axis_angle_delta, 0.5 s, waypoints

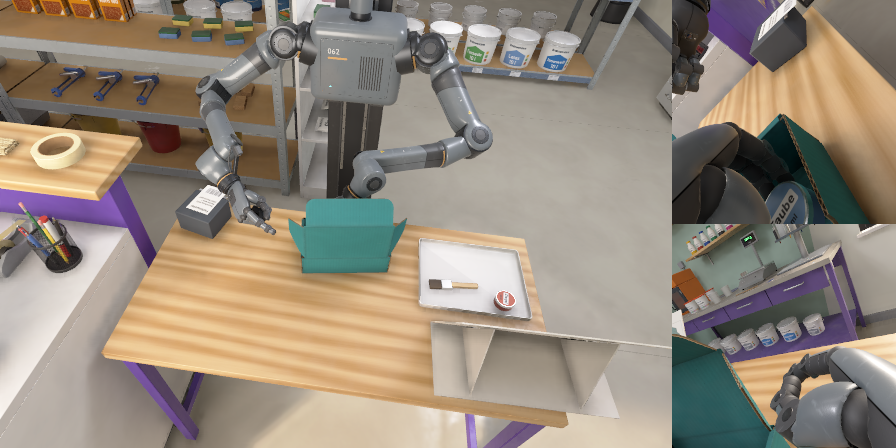R 577 -163 962, -9 88 -47, 100 7 -6, 0, tips 35 77 94, 30 110 121, 6 41 65, -13 38 60. L 522 -14 859, 18 4 -98, -24 97 -1, 45, tips 16 -15 124, 26 -78 125, 6 -77 125, -14 -43 56. Base. Camera 1311 75 1752, -68 -6 -73, -13 99 3

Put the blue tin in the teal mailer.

right position: 0.0 0.0 0.0; thumb: 0.0 0.0 0.0; index: 0.0 -0.1 0.0; middle: 0.0 0.0 0.0; ring: 0.0 0.0 0.0
left position: -0.1 -0.1 -3.4; rotation: -0.52 -0.85 0.11 0.3; gripper: 3.1; thumb: 0.1 -1.6 -0.2; index: -0.1 0.9 -0.1; middle: 0.0 0.7 -0.1; ring: 0.0 0.0 0.0
base: 0.0 0.0 0.0
